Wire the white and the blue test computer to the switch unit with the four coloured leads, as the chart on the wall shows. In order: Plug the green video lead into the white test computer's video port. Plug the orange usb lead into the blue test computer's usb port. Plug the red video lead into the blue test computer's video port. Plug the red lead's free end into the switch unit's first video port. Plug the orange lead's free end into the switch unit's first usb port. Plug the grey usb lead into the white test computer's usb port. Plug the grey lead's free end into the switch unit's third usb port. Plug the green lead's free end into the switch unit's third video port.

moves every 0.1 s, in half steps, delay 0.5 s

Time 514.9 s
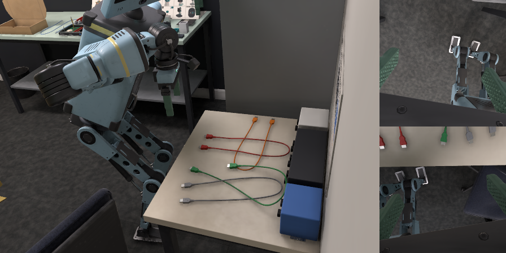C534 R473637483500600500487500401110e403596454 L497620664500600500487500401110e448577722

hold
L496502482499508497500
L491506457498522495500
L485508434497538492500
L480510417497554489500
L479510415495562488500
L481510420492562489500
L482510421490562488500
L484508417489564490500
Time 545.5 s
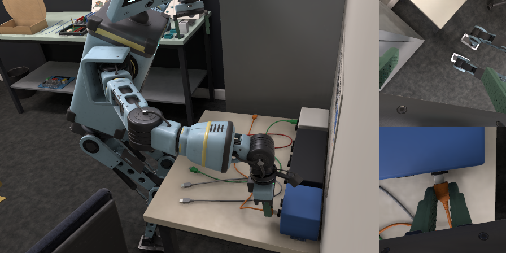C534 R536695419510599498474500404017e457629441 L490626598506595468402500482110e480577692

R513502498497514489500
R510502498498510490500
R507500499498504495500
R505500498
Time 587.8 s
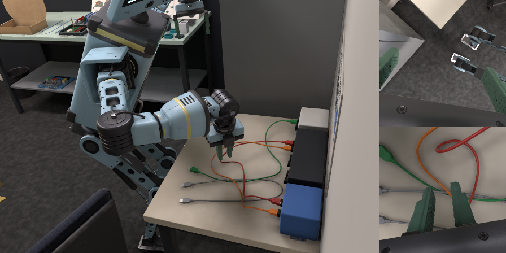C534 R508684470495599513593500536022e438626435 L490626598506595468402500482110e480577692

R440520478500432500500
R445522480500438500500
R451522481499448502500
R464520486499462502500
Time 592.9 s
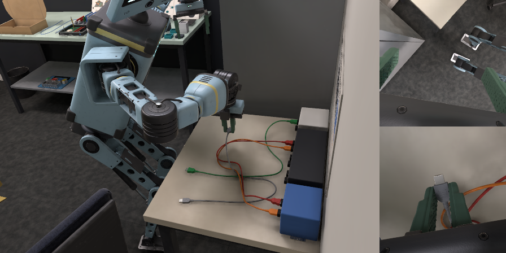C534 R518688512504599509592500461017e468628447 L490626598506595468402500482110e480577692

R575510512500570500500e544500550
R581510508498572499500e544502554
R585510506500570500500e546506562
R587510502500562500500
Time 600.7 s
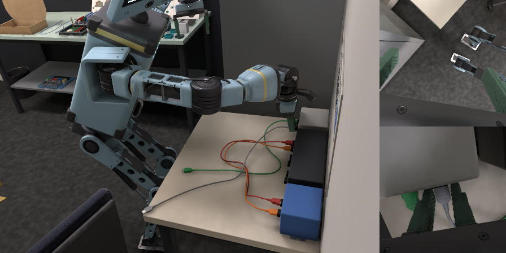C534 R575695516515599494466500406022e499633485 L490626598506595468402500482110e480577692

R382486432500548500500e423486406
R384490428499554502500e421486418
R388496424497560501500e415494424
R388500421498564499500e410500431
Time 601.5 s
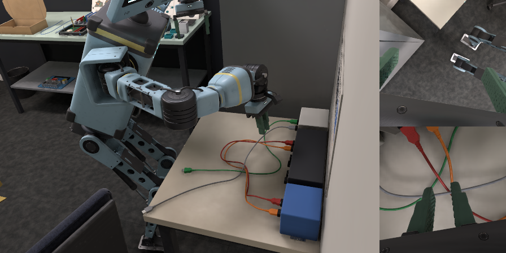C534 R544684499514598488436500423022e478625455 L490626598506595468402500482110e480577692

R387502432497574501500
R387506432496572503500
R387510430496570503500
R387512430497570501500
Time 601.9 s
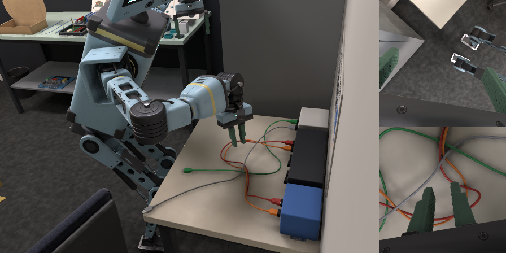C534 R519683482508598482407501462022e457625441 L490626598506595468402500482110e480577692

R389512431499568502500
R394514436498562504500e381500512 Le501500498
R395520437498558504500e388502521
R399524438499554502500e390500529
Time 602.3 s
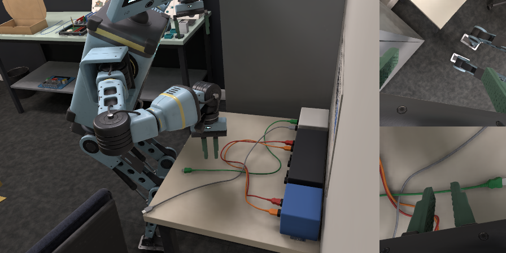C534 R495683468497598479401500515022e434626434 L490626598506595468402500482110e480577692

R407526440499544502500e406498533
R423524449497534501500
R446520465499522502500
R465514477499514502500
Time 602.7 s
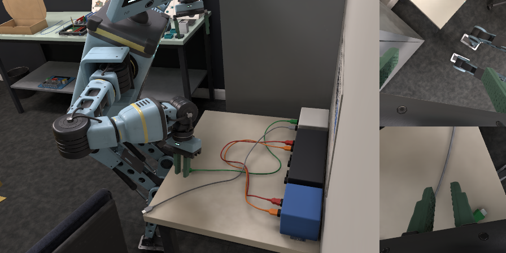C534 R471686453486597482421500561022e407625435 L490626598506595468402500482110e480577692

R483506489
hold
R500500500500500500500
hold
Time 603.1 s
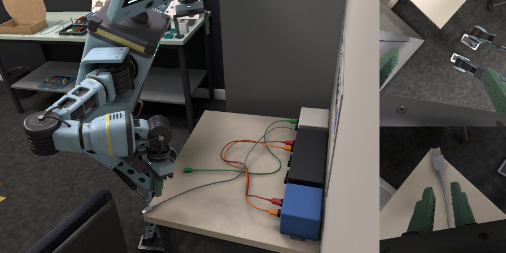C534 R451691441480597487446500584022e387625442 L490626598506595468402500482110e480577692

R503504499500500500507
R500520496500494500500
R497538492501488498500
R498542495e501504498
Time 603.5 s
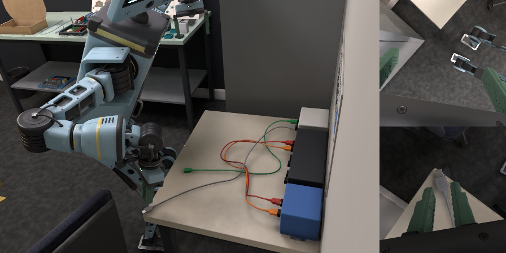C534 R446693438478597488451500587022e383624444 L490626598506595468402500482110e480577692

R499536497e506508497
R501524498
R502516501
R502508501
hold
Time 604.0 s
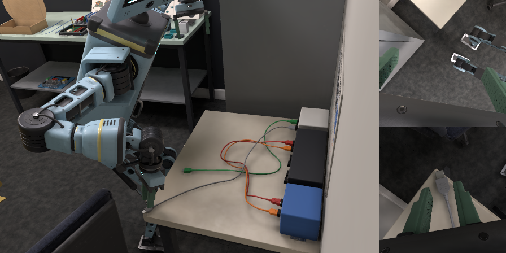C534 R446697437479597488447500585029e383624443 L490626598506595468402500482110e480577692

hold
hold
R500502500500500500471
R499502502
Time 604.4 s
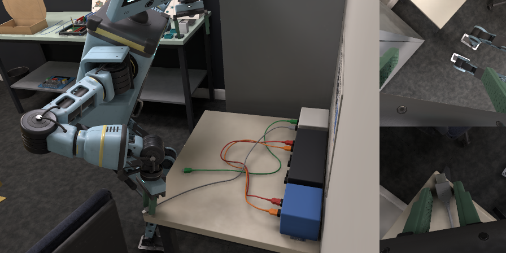C534 R446703437479597487447500585029e384625442 L490626598506595468402500482110e480577692

hold
hold
hold
hold
hold
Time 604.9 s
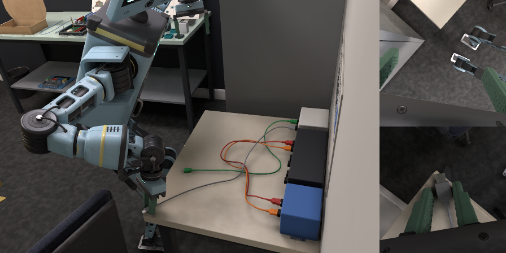C534 R446703437480597487447500585019e385625442 L490626598506595468402500482110e480577692

hold
R500494500
R503480499
R522462500500490500500
R555446506500474500500
R586448513500458500500e561508473
R598466519501444498500e577510473
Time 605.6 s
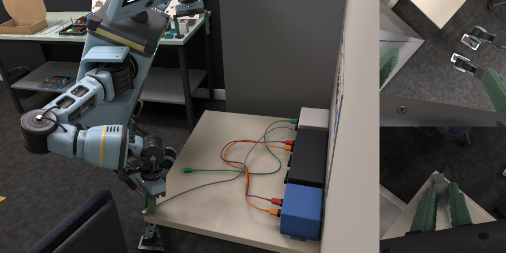C534 R446703437480597487447500585017e384625442 L490626598506595468402500482110e480577692

R601482519501436498500e576504474
R595488518503432499500e575502481
R591492516503432499500
R587496516503434499500
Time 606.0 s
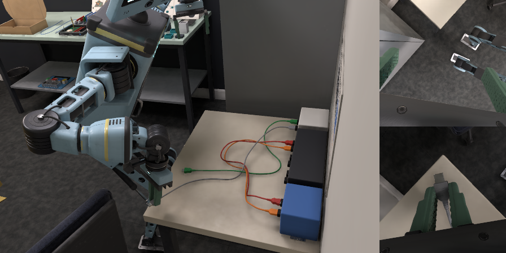C534 R454694438482597485436500577017e387624441 L490626598506595468402500482110e480577692

R580498519503434499500
R577500522503432499500
R579502521501432498500
R579502516503434499500
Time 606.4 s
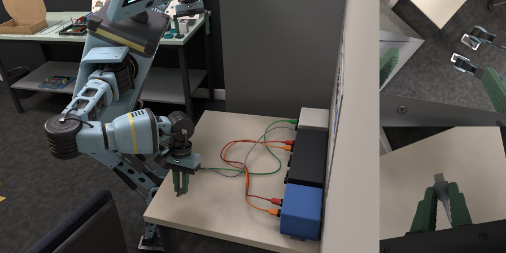C534 R475690442491597480407499538017e404626435 L490626598506595468402500482110e480577692

R581502513503432499500
R581502513503432499500
R582504516502432501500e563496505
R586502517502432501500e569494511
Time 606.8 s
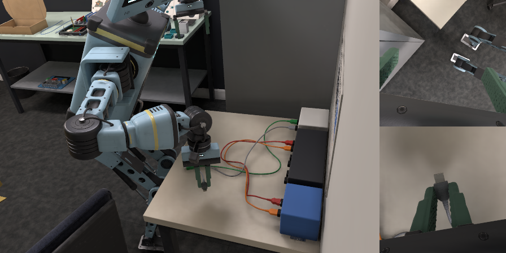C534 R493690446502598480401499488017e418626434 L490626598506595468402500482110e480577692

R594500519500432500500
R598506519500434500500
R594508515500442500500
R584510508500456500500
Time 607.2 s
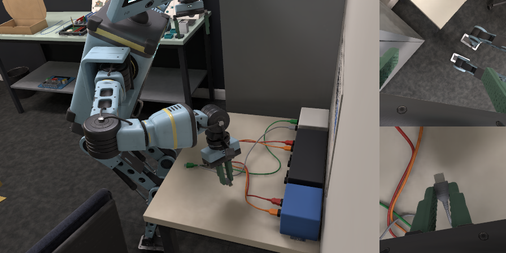C534 R511690449511598485419500441017e430627434 L490626598506595468402500482110e480577692

R567512501500472500500
R547510497
R527506496
hold
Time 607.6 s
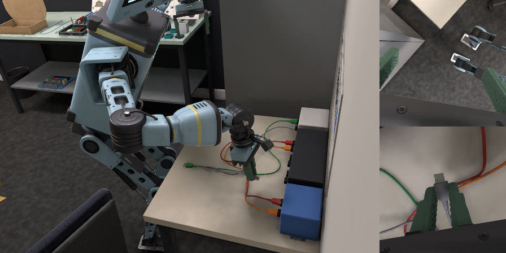C534 R531691452516598493457500410017e446626437 L490626598506595468402500482110e480577692

R503500499
hold
hold
hold
